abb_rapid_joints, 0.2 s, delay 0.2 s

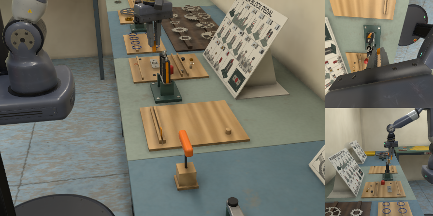R joints 0 21 96 0 63 70, 446 1 1044, 0 0 -100, -94 -35 0, 11. Torso joints 540. Base. Camera 295 -1205 1456, 13 87 -47, 99 -15 -2
MoveAbsJ [-0.2,20.6,96.3,-0.2,63.2,69.8], vmax, fine, tool0;
g_MoveTo 11.4;
Set_torso [539.6];
Set_base [0.0,0.0,0.0];

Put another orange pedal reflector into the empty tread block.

MoveAbsJ [-6.1,21.7,94.6,0.0,63.5,90.6], vmax, fine, tool0;
g_MoveTo 9.5;
Set_base [0.1,0.0,0.0];
